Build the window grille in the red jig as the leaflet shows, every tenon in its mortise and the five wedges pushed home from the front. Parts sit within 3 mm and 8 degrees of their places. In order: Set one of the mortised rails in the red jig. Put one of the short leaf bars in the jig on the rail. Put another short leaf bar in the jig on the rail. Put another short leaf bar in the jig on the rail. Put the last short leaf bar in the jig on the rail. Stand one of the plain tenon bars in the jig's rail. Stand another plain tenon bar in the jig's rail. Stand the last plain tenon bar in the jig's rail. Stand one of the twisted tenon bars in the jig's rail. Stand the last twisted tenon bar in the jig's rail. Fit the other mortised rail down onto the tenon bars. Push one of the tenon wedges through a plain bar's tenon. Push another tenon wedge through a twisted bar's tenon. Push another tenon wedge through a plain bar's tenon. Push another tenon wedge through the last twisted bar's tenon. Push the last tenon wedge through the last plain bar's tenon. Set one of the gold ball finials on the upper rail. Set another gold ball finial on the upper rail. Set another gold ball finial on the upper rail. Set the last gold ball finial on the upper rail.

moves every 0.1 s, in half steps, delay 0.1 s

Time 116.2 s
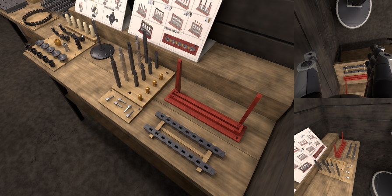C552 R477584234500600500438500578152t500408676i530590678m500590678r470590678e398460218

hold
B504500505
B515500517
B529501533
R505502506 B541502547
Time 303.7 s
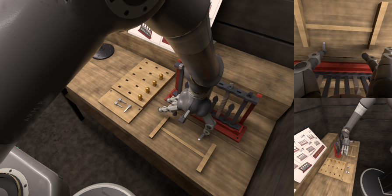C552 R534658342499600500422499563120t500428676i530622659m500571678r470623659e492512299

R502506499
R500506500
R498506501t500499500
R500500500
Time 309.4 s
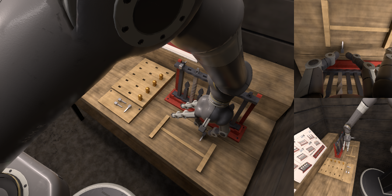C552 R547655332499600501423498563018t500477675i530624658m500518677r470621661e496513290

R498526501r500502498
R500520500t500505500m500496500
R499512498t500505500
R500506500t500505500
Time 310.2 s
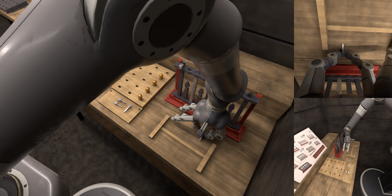C552 R547661332499600501423498563009t500483676i530624657m500515679r470624657e498517292

Rt500506497i500493506m500490495r500493506
Ri500493506r500493506
R500498500i500492506r500492506
R500488500t500506498i500492506r500492506
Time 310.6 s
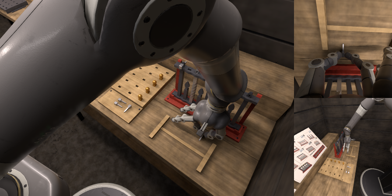C552 R547661332499600501423499563008t500484675i530618662m500515677r470618662e498517292

R498476497i500492506r500492506
R491460489i500492505r500492505
R483446478500504500500i500492505r500492505
R471432472500522500500i500492505m500490496r500492505
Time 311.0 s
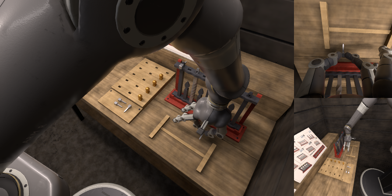C552 R545655330499600501423499564008t500484675i530609669m500515677r470609669e496513290

R459426473500544500500i500492505r500492505
R454436480500562500500i500492504r500492504
R455450484498572501500
R459458489500576503500
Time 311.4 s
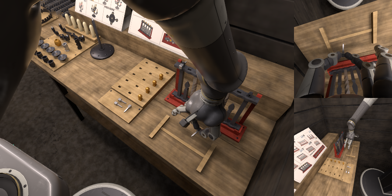C552 R536640325501600502451499587008t500484675i530599674m500515677r470599674e485499287

R461458492500576503500i500496501r500496501
R464460495498576501500
R470464503500576500500
R477466510500576500500
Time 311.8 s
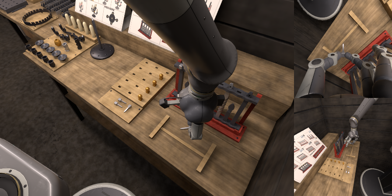C552 R528631324501600501509498600008t500484675i530594676m500515677r470594676e473490289

R483468513500576503500
R486472518500576503500
R487474523500576500500
R488472524500576500500
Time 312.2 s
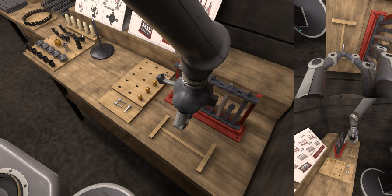C552 R525625327501600501563498578008t500484675i530594676m500515677r470594676e464486292

R487472523500576500500
R487472523500576500500
R488472524500576500500
R489472521500576500500
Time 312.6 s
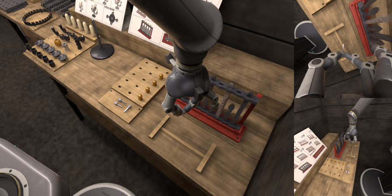C552 R522618332502600500596498529007t500484675i530594676m500515677r470594676e456484296

R489472521498576501500
R490472523500576500500
R494474528500574500500
R505476539500570500500
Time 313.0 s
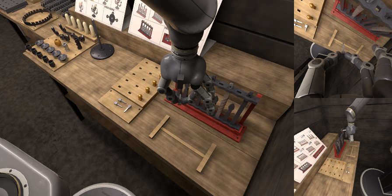C552 R520612337502600499596498471007t500484675i530594676m500515677r470594676e450483300

R520480553500562500500
R537490565500538500500
R546498566500516500500
R543502555
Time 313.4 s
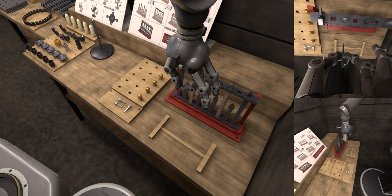C552 R525609350501600498578498438007t500484675i530594676m500515677r470594676e450487308

R535502539
R521500521
R510500510
R504500505
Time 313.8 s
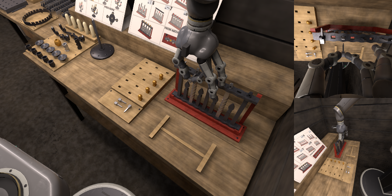C552 R532609357501600498578498437007t500484675i530594676m500515677r470594676e455494315

hold
hold
hold
R501500502503502500500
R501500504504506499500
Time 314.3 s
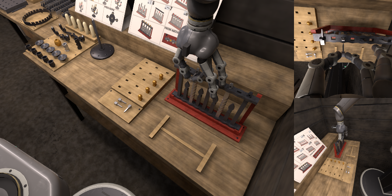C552 R532609358501600499578498437007t500484675i530594676m500515677r470594676e455494315

R501500504504506499500
R502500506
hold
R501500502
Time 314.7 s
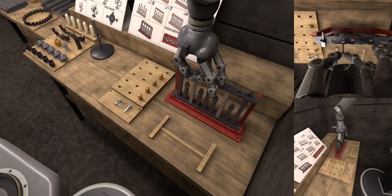C552 R533609359502600501576500435007t500484675i530594676m500515677r470594676e455494315

hold
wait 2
R501500502
R502502503502502499500
R504502505
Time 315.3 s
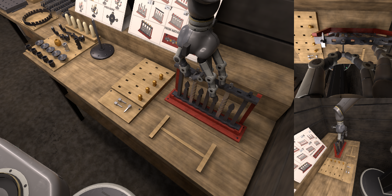C552 R533609359502600501576500435007t500484675i530594676m500515677r470594676e456494315

hold
R502500503
R504500505
R506500505
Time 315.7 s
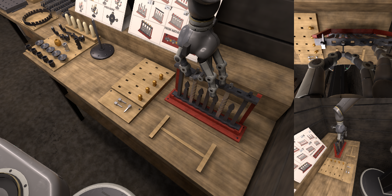C552 R533610360502600502575500434007t500484675i530594676m500515677r470594676e456494315

R506500505
R505498506
R505498506
R505500506
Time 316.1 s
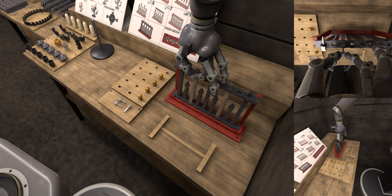C552 R535610361502600502575500434007t500484675i530594676m500515677r470594676e457495316

R506500508
R506500508
R506500508
R507500510
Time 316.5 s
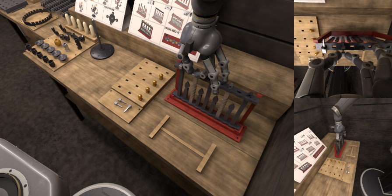C552 R536609363502600502575500434008t500484675i530594676m500515677r470594676e458497317

R507498510
R507498510
R507500510
R505500506
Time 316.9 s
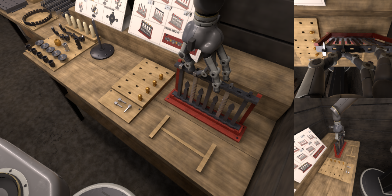C552 R537610365502600502575500434008t500484676i530594676m500515677r470594676e459498318

R502498503
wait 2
Rt500504499m500493498
R501496502t500501499m500498499
Rt500499500m500501500
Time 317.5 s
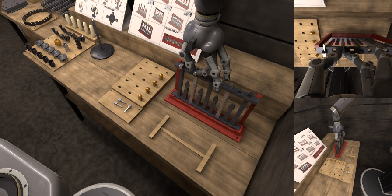C552 R538610365502600502575500434008t500484676i530594676m500515677r470594676e459499319

R503494500t500498500m500502500
R502484499t500496500m500503500
R499474498500498500500t500499500m500500499
R491468495500492500500t500496500i500513494m500502500r500513494
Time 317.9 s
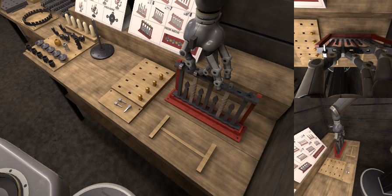C552 R538609366502600502575500434011t500482676i530594676m500516678r470594676e459498318

R481468489498480501500i500520489m500502500r500520489
R466478478497460500500i500522487m500503501
R451494469499442498500i500518488r500518488
R445500464499432498500i500512491r500513490
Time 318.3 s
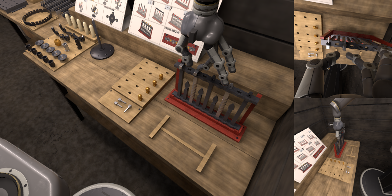C552 R534602363502600501585499448017t500479676i530611667m500519678r470610668e456493314

R441498462497428500500i500507494r500509493
R441498462497426500500i500504497r500504496
R442498464500426500500r500503498
R443500468500428500500
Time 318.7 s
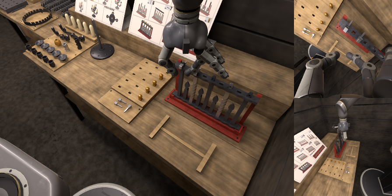C552 R523602356503600502600497493018t500478676i530622659m500520678r470623659e450484302

R444504473497428500500
R445514481497426500500
R448522492500428500500
R451530502500428500500
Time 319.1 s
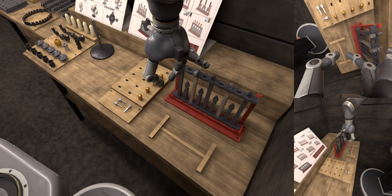C552 R508603349503600503584496554018t500478676i530624657m500520678r470625657e445479293

R451538512500428500500
R453544521502428499500
R457546526502428499500
R458548527502428499500
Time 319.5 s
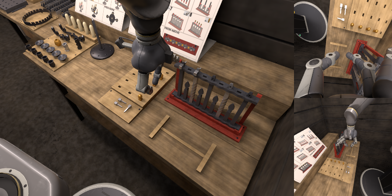C552 R498611351501600505542495591018t500478676i530624657m500520678r470625657e445479292

R458550527503428500500
R458548527503426500500
R458546527503426500500
R457548526503428500500
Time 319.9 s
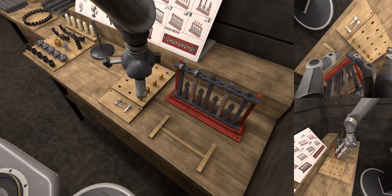C552 R488622357499600506486494599018t500478676i530624657m500520678r470625657e450482297

R457550526503428500500
R457550526503428500500
R457552526503430500500
R464562525503442500500
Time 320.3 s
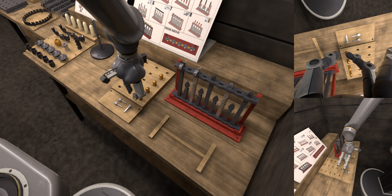C552 R478633362495600505436493576018t500478676i530624657m500520678r470625657e456487303

R475572520501458502500
R486564511501476502500
R495546504
R500528500
